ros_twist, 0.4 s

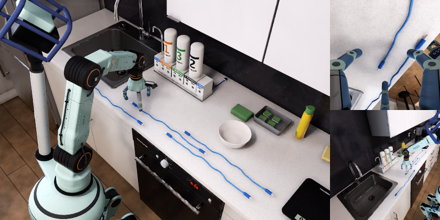R 375 158 966, 0 0 -100, -99 -13 0, 112, tips 0 -65 146, 55 32 147, -55 32 147. Base. Camera -201 -886 2080, 41 58 -71, 81 -58 0

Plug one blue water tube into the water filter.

twist: {linear: {x: -0.003, y: 0.000, z: -0.024}, angular: {x: 0.00, y: 0.00, z: 0.02}}
gripper: {position: 0.084}
thumb: {thumb_x: 0.000, thumb_y: 0.024, thumb_z: 0.002}
index: {index_x: -0.029, index_y: -0.018, index_z: 0.001}
middle: {middle_x: 0.029, middle_y: -0.017, middle_z: 0.001}
cmd_vel: {linear: {x: 0.000, y: 0.000}, angular: {z: 0.000}}
